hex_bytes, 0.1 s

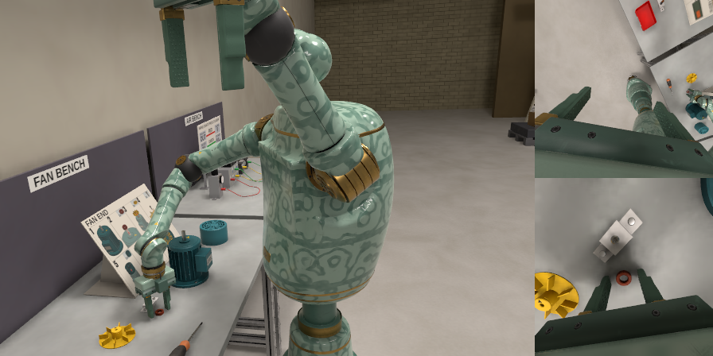R -367 717 1106, 0 100 -1, 70 1 72, 47. L -69 15 448, 0 100 0, -58 0 81, 110. Base. Camera 732, -1 28 96, 100 5 0

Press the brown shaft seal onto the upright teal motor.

800800800800800800CCC800800800800800800000800800800
